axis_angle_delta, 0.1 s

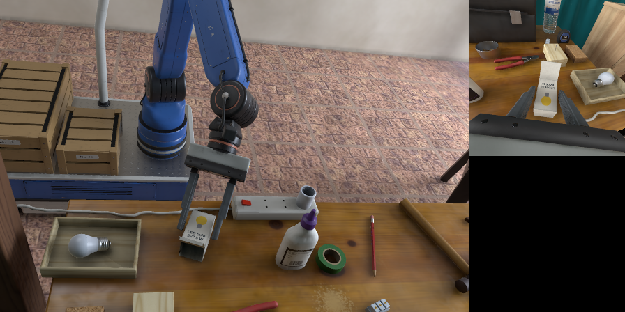R 324 -916 46, -27 -73 -63, -94 34 0, 61. Camera 219 -1416 726, 20 71 -67, 98 -13 16

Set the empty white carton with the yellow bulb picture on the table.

position: -0.3 -0.1 3.6; rotation: 0.96 -0.25 -0.14 3.7
